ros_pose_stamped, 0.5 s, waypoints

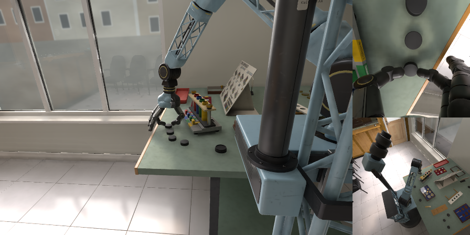R 531 513 17, -3 9 -100, -31 95 9, 27, tips 0 -28 158, 30 95 176, 0 23 160, -30 95 176. Base. Camera -404 337 441, 92 13 -38, 12 -99 -5
pose: {position: {x: 0.5314, y: 0.5126, z: 0.0169}, orientation: {x: 0.157, y: -0.987, z: -0.045, w: 0.007}}
gripper: {position: 0.0274}
thumb: {thumb_x: 0.0000, thumb_y: -0.0276, thumb_z: 0.1582}
index: {index_x: 0.0303, index_y: 0.0954, index_z: 0.1757}
middle: {middle_x: 0.0000, middle_y: 0.0231, middle_z: 0.1603}
ring: {ring_x: -0.0303, ring_y: 0.0952, ring_z: 0.1758}
base: {forward: 0.0000, left: 0.0000, turn_left: 0.000}

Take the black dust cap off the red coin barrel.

pose: {position: {x: 0.5314, y: 0.5126, z: 0.0149}, orientation: {x: 0.157, y: -0.987, z: -0.046, w: 0.006}}
gripper: {position: 0.0130}
thumb: {thumb_x: 0.0000, thumb_y: -0.0256, thumb_z: 0.1566}
index: {index_x: 0.0303, index_y: 0.0950, index_z: 0.1759}
middle: {middle_x: 0.0000, middle_y: 0.0192, middle_z: 0.1588}
ring: {ring_x: -0.0303, ring_y: 0.0948, ring_z: 0.1760}
